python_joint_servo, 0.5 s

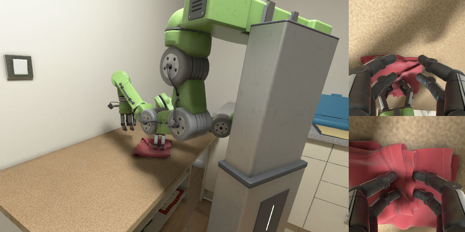R joints -43 -6 56 58 125 138 17, 411 93 20, 4 -2 -100, -88 47 -4, 25, tips 18 -23 145, 18 18 144, -18 18 144, -18 -20 144. L joints 12 -17 80 55 133 150 -96, 504 228 120, 12 -22 -97, 86 -46 21, 35, tips 18 25 146, 18 -25 147, -18 -25 146, -18 25 147. Torso joints 670. Base. Camera -399 508 466, 82 -50 -28, -49 -87 10
right.servo_j([-0.743, -0.106, 0.986, 1.015, 2.187, 2.404, 0.303])
right.gripper.move(0.025)
right.move_thumb(0.018, -0.023, 0.145)
right.move_index(0.018, 0.018, 0.144)
right.move_middle(-0.018, 0.018, 0.144)
right.move_ring(-0.018, -0.020, 0.144)
left.servo_j([0.216, -0.294, 1.394, 0.965, 2.329, 2.621, -1.680])
left.gripper.move(0.035)
left.move_thumb(0.018, 0.025, 0.146)
left.move_index(0.018, -0.025, 0.147)
left.move_middle(-0.018, -0.025, 0.146)
left.move_ring(-0.018, 0.025, 0.147)
torso.move(0.670)
base.move(0.000, 0.000, 0.000)

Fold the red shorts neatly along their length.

right.servo_j([-0.727, -0.095, 0.974, 1.008, 2.198, 2.393, 0.296])
right.gripper.move(0.000)
right.move_thumb(0.018, -0.010, 0.143)
right.move_index(0.018, 0.004, 0.141)
right.move_middle(-0.018, 0.002, 0.141)
right.move_ring(-0.018, -0.004, 0.141)
left.servo_j([0.215, -0.292, 1.393, 0.963, 2.329, 2.621, -1.680])
left.gripper.move(0.034)
